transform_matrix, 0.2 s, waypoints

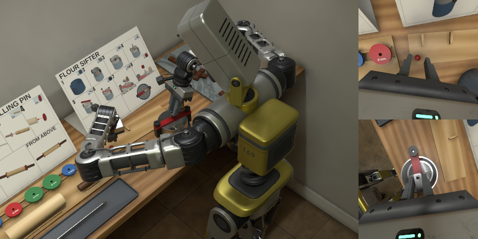R 352 11 166, 6 34 -94, 98 -19 0, 19. L 500 220 63, 30 -12 -95, -38 -92 0, 32. Base. Camera -673 900 1475, 53 -47 -71, -71 -71 -6
right matrix: 0.180 0.982 0.064 0.352 0.921 -0.191 0.340 0.011 0.346 -0.003 -0.938 0.166; gripper: 0.019
left matrix: 0.874 -0.383 0.297 0.500 -0.363 -0.924 -0.123 0.220 0.322 0.000 -0.947 0.063; gripper: 0.032
base: 0.000 0.000 0.000

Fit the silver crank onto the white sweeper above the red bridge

right matrix: 0.180 0.982 0.064 0.352 0.921 -0.191 0.340 0.011 0.346 -0.002 -0.938 0.165; gripper: 0.000
